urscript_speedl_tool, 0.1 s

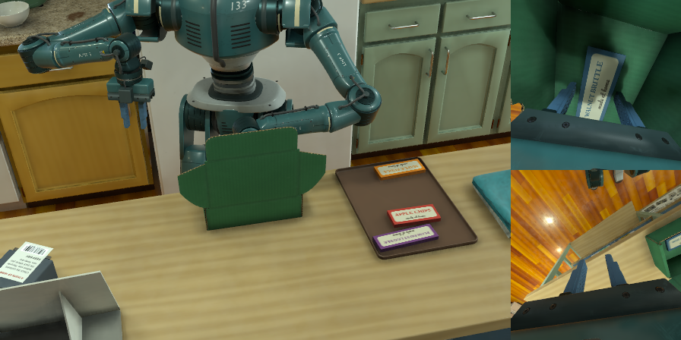R -354 896 1456, -2 100 -10, 99 0 -17, 35. L -56 1060 1326, 0 100 0, 17 0 -99, 70. Base. Camera 1938, -3 59 81, 100 4 0

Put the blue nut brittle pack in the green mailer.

speedl(in_tool([0.000, 0.000, 0.000, 0.00, 0.00, 0.00]), a=5) # right
rq_move(174) # right
speedl(in_tool([0.007, -0.011, -0.252, 0.00, 0.00, 0.00]), a=5) # left
rq_move(92) # left
set_base([0.000, 0.000, 0.00])
